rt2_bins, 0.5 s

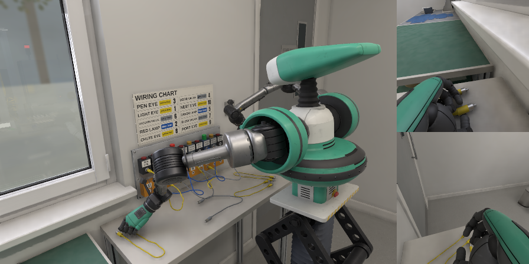R 448 -197 282, 44 -30 -85, -57 -82 0, 10, tips 17 29 106, 17 65 108, 6 43 74, -10 40 66, -21 39 59. L 524 475 9, 52 9 -85, 17 -98 0, 10, tips 18 -29 106, 17 -65 108, 6 -43 74, -10 -40 66, -21 -40 59. Base. Camera -371 810 666, 74 -61 -27, -65 -76 -5

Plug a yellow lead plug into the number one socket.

0 128 128 128 128 128 128 227 128 128 128 128 128 128 128 128 128 128 128 128 128 128 128 129 122 121 128 128 128 227 128 128 128 128 128 128 128 128 128 128 128 128 128 128 128 128 128 128
